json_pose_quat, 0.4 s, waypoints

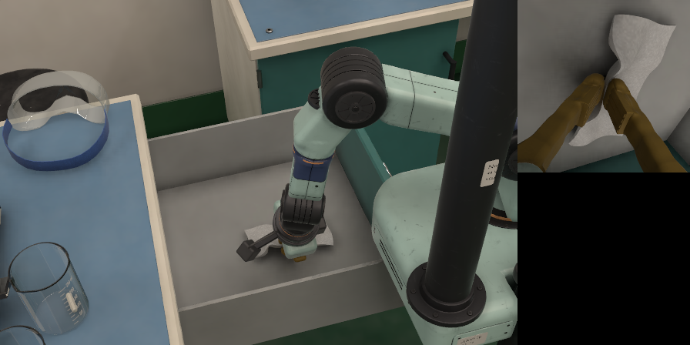R 227 258 23, 44 0 -90, 90 0 44, 2. Camera -449 408 889, 70 -11 -71, -23 -97 -7
{"arm": {"position": [0.227, 0.258, 0.023], "rotation": [0.158, 0.688, 0.690, 0.159], "gripper": 0.002}}

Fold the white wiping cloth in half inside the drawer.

{"arm": {"position": [0.225, 0.258, 0.030], "rotation": [0.161, 0.690, 0.687, 0.161], "gripper": 0.016}}
